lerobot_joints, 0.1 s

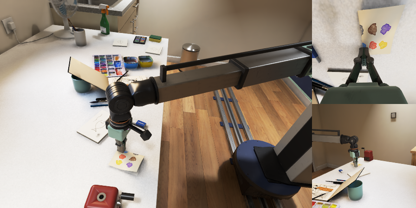R joints -23 85 256 264 0 -85 41, 945 388 15, 0 0 -100, 31 95 0, 0. Torso joints 593. Camera 844 788 564, -1 -77 -63, -99 -7 9
{"j1.pos": -23.4, "j2.pos": 84.7, "j3.pos": 256.5, "j4.pos": 263.6, "j5.pos": 0.1, "j6.pos": -84.6, "j7.pos": 41.1, "grip.pos": 0, "t1.pos": 593.0}

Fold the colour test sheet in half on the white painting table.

{"j1.pos": -23.5, "j2.pos": 85.3, "j3.pos": 255.5, "j4.pos": 262.5, "j5.pos": 0.1, "j6.pos": -85.3, "j7.pos": 41.2, "grip.pos": 0, "t1.pos": 592.8}
